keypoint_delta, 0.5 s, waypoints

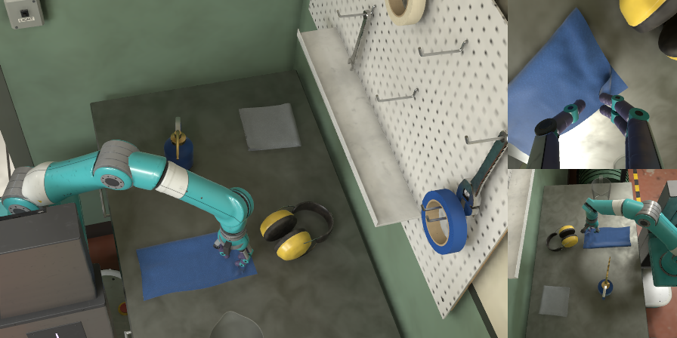R 41 1580 825, 3 100 -1, 93 -3 -36, 18, tips 0 -16 122, 10 16 123, -10 16 123. Camera 1629, 5 82 57, 100 -6 0

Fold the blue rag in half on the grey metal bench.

R467523514518503492528494494t500500500i500500500m500500501
